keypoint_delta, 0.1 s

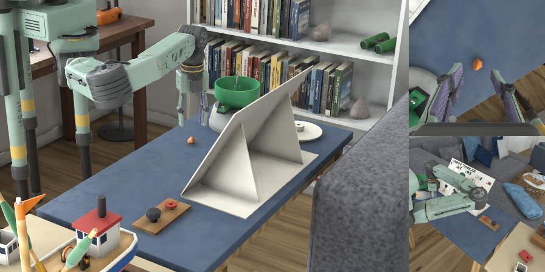R -25 784 1825, 0 100 0, -95 0 -30, 50. Base. Camera 862, 1 42 91, 100 -1 0

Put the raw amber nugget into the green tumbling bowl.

R499505500 B500500500
